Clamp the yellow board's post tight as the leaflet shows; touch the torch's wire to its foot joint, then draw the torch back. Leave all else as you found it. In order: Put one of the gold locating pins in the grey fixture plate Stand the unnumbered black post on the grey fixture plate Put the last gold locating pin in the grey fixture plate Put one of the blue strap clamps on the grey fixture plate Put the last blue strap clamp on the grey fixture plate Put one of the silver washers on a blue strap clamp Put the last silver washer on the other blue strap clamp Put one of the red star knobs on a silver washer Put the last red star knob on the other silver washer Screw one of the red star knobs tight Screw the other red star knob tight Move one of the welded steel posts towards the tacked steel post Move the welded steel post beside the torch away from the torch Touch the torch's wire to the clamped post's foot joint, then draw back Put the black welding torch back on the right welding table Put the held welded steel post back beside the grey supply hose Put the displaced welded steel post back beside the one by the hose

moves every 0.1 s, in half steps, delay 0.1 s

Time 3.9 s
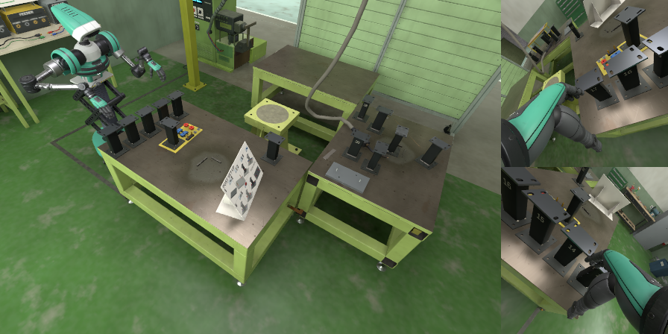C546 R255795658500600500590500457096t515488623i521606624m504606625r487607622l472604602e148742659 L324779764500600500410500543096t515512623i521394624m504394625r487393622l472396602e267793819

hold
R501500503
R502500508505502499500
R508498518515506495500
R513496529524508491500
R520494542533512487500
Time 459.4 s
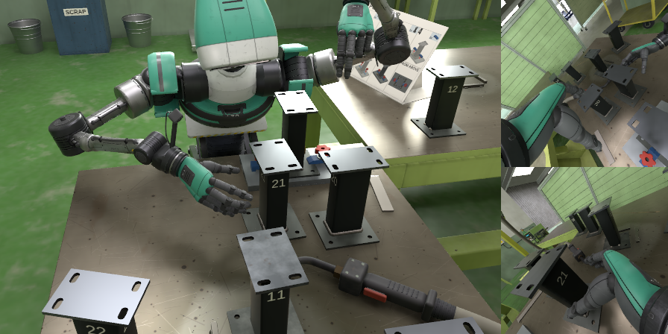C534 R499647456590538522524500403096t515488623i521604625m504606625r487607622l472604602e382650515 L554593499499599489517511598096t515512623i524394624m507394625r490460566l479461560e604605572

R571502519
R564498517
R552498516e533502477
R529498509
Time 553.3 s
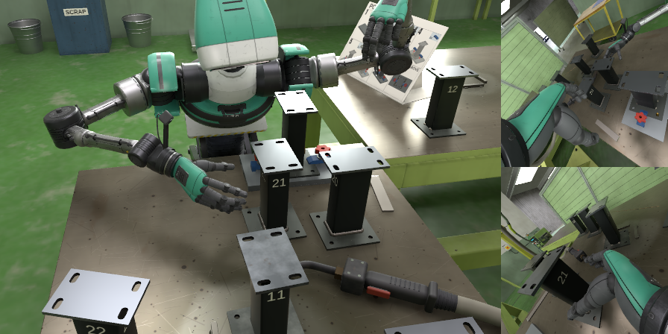C534 R491645457592532524525501403096t514487623i521605625m504606625r488607622l472602604e375645522 L576591517495599491549510587076t515499624i524408625m506407625r490460566l479461560e610616581

R468462529472476518500
R468460529472476518500t500501500
R469458531471476516500
R469460531469474516500
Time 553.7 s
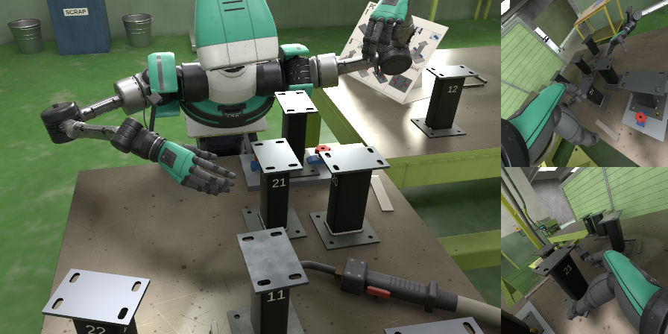C534 R483638463583547530541486410096t515487623i521606624m504606625r488607622l473601604e372644524 L576591517495599491549510587076t515499624i524408625m506407625r490460566l479461560e610616581

R469460531471476516500e494482508
R467460531472476518500
R467456533472476518500
R469460533472476518500
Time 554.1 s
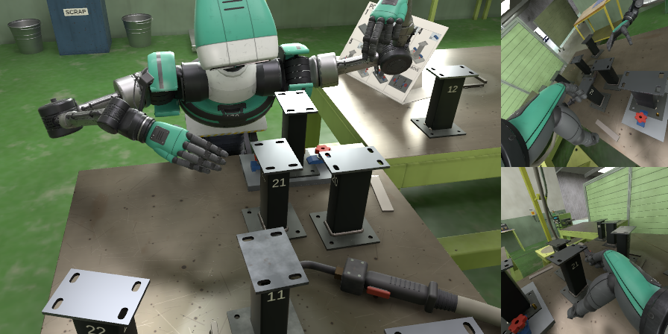C534 R476631469572563531557474422096t515488623i521606624m504606625r488607622l473601604e371641526 L576591517495599491549510587076t515499624i524408625m506407625r490460566l479461560e610616582

R469460531471476516500
R469460533471476516500
R468460535471476516500
R468462537472476518500
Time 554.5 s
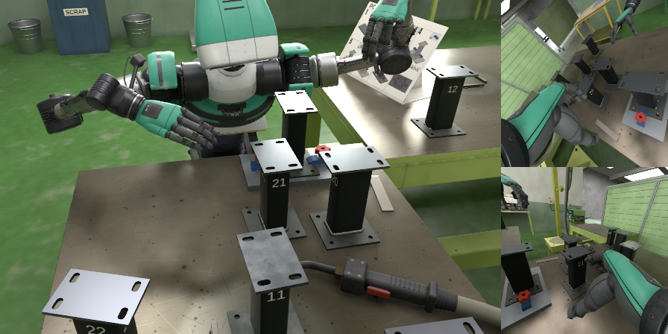C534 R470624476558576528572467439096t515488623i521606624m504606625r488607622l473601604e371638526 L576591517495599491549510587076t515499624i524408625m506407625r490460566l479461560e610616582

R468464537472476518500
R470464537472476518500
R470462537471476516500
R470460537471476516500
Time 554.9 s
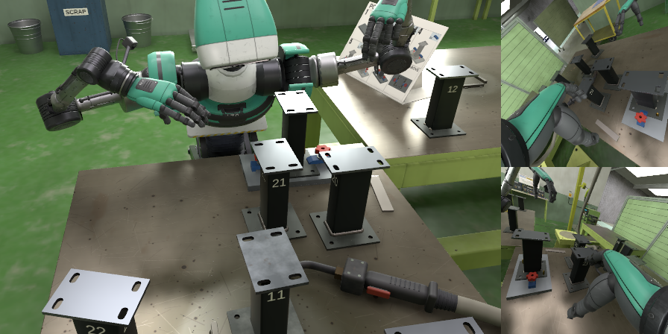C534 R463617483545587520584466458096t515488623i521606624m504606625r488607622l473601604e371635526 L576591517495599491549510587076t515499624i524408625m506407625r490460566l479461560e610616582

R470460537472476518500
R472462534473476517500e506476492
R474468534475478517500e505478495
R476474529479482514500
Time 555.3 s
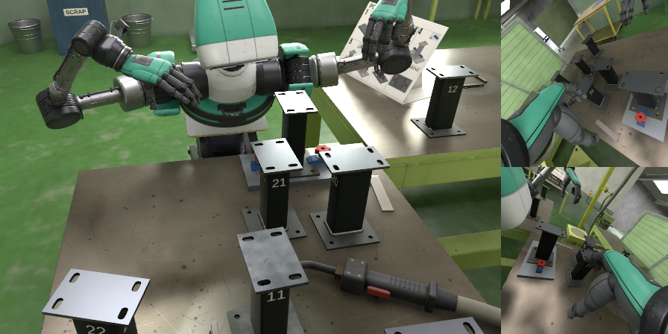C534 R456610489532594507593470480096t515488623i521606624m504606625r488607622l473601604e372632524 L576591517495599491549510587076t515499624i524408625m506407625r490460566l479461560e610616582

R483480521484488508500
R490488511491492504500
hold
hold
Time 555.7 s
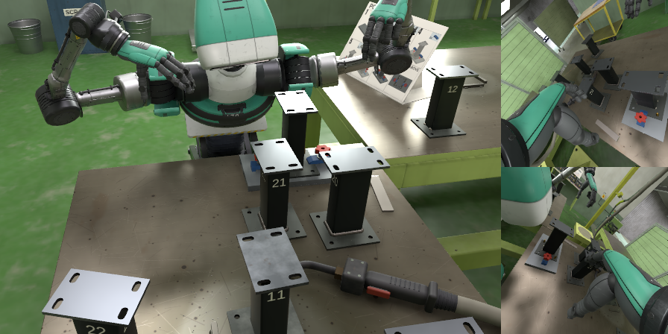C534 R452606493525597499596475492096t515488623i521606624m504606625r488607622l472602604e373629524 L576591517495599491549510587076t515499624i524408625m506407625r490460566l479461560e610616582

R500500500
hold
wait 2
R500502500
R501504498
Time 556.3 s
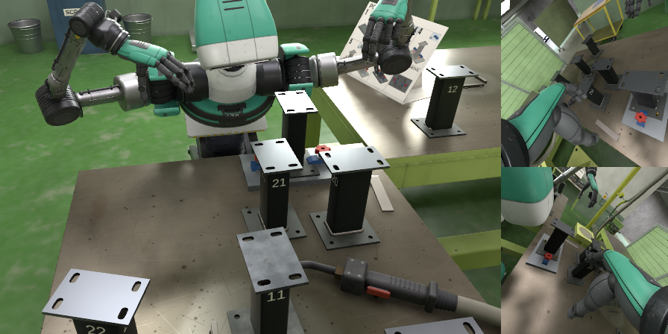C534 R452606493525597499596475493096t515488623i521606624m504606625r488607622l472602604e373629523 L576591517495599491549510587076t515499624i524408625m506407625r490460566l479461560e610616582

R500504498
R500502498
hold
hold
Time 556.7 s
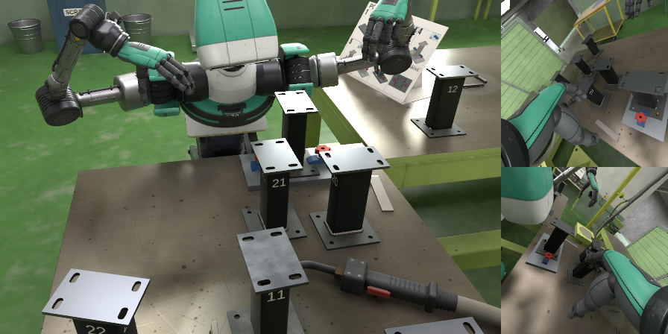C534 R452607493525597499596475493096t515488623i521606624m504606625r488607622l472602604e373630524 L576591517495599491549510587076t515499624i524408625m506407625r490460566l479461560e610616582

hold
hold
hold
hold
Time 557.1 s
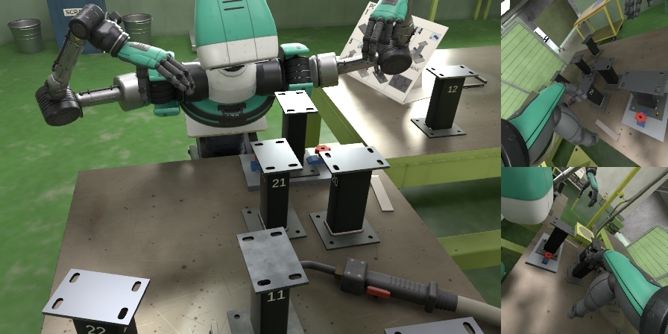C534 R452607493525597499596475493096t515488623i521606624m504606625r488607622l472602603e373630523 L576591517495599491549510587076t515499624i524408625m506407625r490460566l479461560e610616582

hold
hold
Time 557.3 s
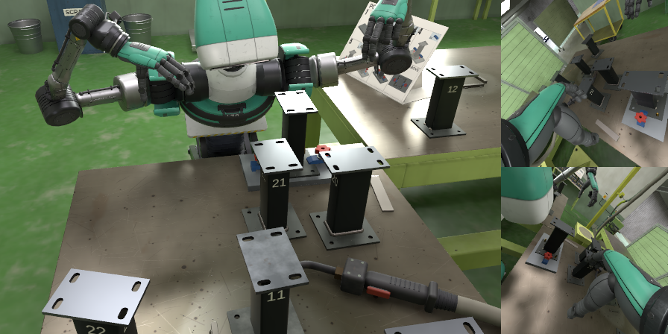C534 R452607493525597499596475493096t515488623i521606624m504606625r488607622l472602603e373630523 L576591517495599491549510587076t515499624i524408625m506407625r490460566l479461560e610616582

hold
hold
hold
hold
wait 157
done
